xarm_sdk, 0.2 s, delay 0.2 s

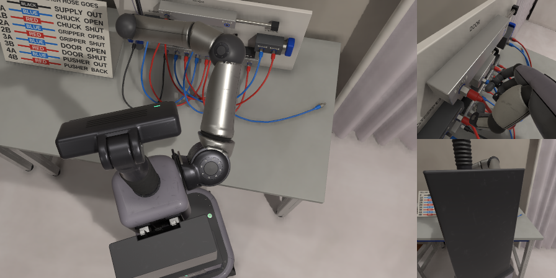R 556 -168 1083, 59 -7 -81, -41 -89 -22, 12, tips 14 21 91, 14 57 92, 5 36 59, -8 34 52. Base. Camera -205 -97 2281, 29 -7 -95, -29 -96 -2
arm.set_servo_cartesian([556.1, -167.8, 1082.9, -164.6, -33.3, -33.3])
arm.set_gripper_position(131)
arm.move_thumb(13.7, 21.4, 90.6)
arm.move_index(14.4, 56.7, 91.8)
arm.move_middle(5.3, 36.3, 58.9)
arm.move_ring(-8.5, 34.2, 52.5)
base.move(0.0, 0.0, 0.0)

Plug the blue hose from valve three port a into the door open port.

arm.set_servo_cartesian([553.7, -166.8, 1084.2, -165.2, -34.7, -33.2])
arm.set_gripper_position(121)
arm.move_thumb(14.1, 22.5, 90.6)
arm.move_index(14.6, 56.4, 91.8)
arm.move_middle(5.3, 36.5, 61.8)
arm.move_ring(-8.5, 33.8, 54.9)
base.move(0.0, 0.1, 0.0)
